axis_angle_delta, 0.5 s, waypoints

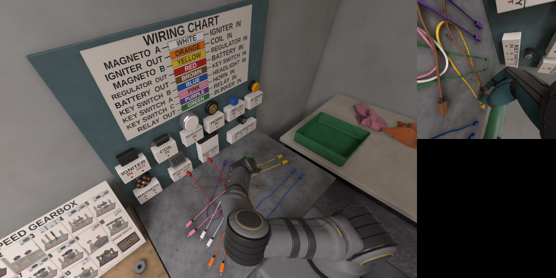R 436 -130 70, -36 -51 -78, 87 -49 -8, 0, tips 13 30 104, 14 49 105, 5 37 54. Base. Camera 124 338 800, 60 -41 -69, -63 -77 -8

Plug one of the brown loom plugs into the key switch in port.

position: 3.7 -0.5 1.5; rotation: 0.06 0.39 0.92 36.9; gripper: 0.0; thumb: 0.4 2.3 -1.1; index: 0.4 -2.2 -1.1; middle: 0.0 0.1 -0.1
base: 0.0 0.0 0.0
